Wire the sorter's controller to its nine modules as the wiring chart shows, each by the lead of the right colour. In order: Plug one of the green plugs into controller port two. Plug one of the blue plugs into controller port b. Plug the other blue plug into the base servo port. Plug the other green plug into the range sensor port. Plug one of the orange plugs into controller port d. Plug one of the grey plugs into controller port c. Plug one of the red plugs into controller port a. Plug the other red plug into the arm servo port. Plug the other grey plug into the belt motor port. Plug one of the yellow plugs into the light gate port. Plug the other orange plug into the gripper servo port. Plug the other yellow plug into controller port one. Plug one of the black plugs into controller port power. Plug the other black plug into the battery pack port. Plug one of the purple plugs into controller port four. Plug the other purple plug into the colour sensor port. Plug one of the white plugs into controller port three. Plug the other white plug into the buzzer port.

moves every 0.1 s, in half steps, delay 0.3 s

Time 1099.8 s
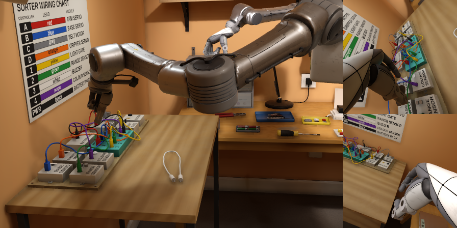C517 R545575698493594467402500521010t517532622i518569623m507547581r489543571e662528724 L442592553476597498515502401010t517468622i518430624m507454580r489457572e520549469

L514456471516464459500
L515460473518466464500e507476484
L512464475519468468500
L512468477515474473500
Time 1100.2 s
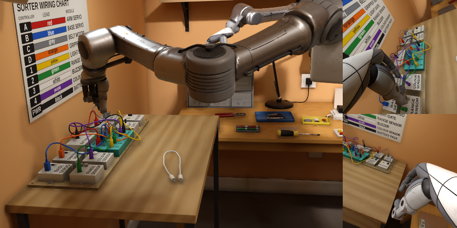C517 R545575698493594467402500521010t517532622i518569623m507547581r489543571e662527724 L446583547507600504542501409010t517468622i518430624m507454580r489457572e519543467

L509478484513482481500
L507488492507490492500
hold
hold
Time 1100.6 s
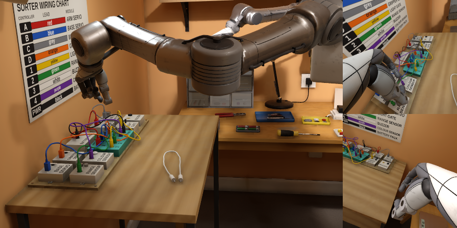C517 R545575698493594467402500521010t517532622i518569623m507547581r489543571e662528724 L448575543525595519560500420010t517468622i518430624m507454580r489457572e521538463

L502498501
B500500503
B500500513
B500500529
L501498498500500500500 B500499545
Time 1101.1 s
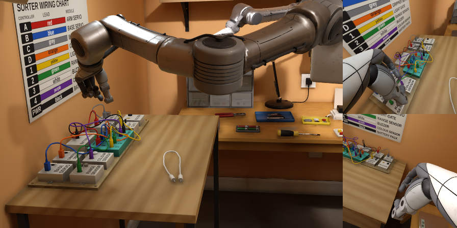C517 R545575698493594467402500521010t517532622i518569623m507547581r489543571e662528724 L449575543527594522562500422010t517468622i518430624m507454580r489457572e522537462

B501499558
B501499567
B501500571
B501500569
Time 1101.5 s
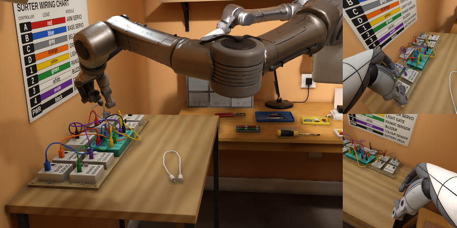C517 R533575688496594466401500512010t517532622i518569623m507547581r489543571e650528725 L452575525525594524569500428010t517468622i518430624m507454580r489457572e530537454

L504498499 B501500563
B500499552
B500499536
B500500518
